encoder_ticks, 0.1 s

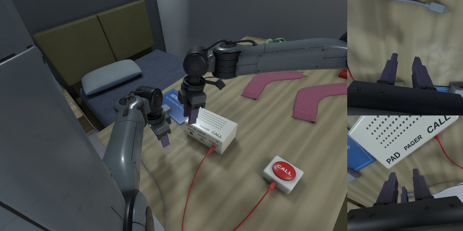R joints -22 8 -33 114 -6 -83 -31, 245 -29 143, 6 18 -98, -94 34 0, 32. L joints -9 10 -29 96 -36 -81 -32, 286 83 72, 0 -1 -100, 99 -14 0, 32. Torso joints 630. Base. Camera -68 226 559, 61 -37 -70, -63 -76 -15
1796,2136,1669,3346,1984,1107,1692,32,1945,2165,1715,3141,1641,1122,1684,32,630,0,0,2048

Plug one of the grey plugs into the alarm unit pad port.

1798,2137,1668,3346,1985,1106,1693,32,1945,2164,1717,3141,1640,1122,1683,32,630,45,41,1997
